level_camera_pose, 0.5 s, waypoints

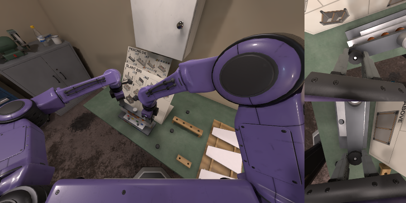R -14 541 297, 0 100 0, 38 0 92, 32. L -202 542 419, 0 100 -1, 45 0 -89, 32. Base. Head 0 52. Camera 674, 0 79 62, 100 0 0
R497635324500600500538500592032 L449636355500600499545500411032 B500500500 E500500

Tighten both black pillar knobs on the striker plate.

R496635324499600500538500593047 L449635355500600499545500411047
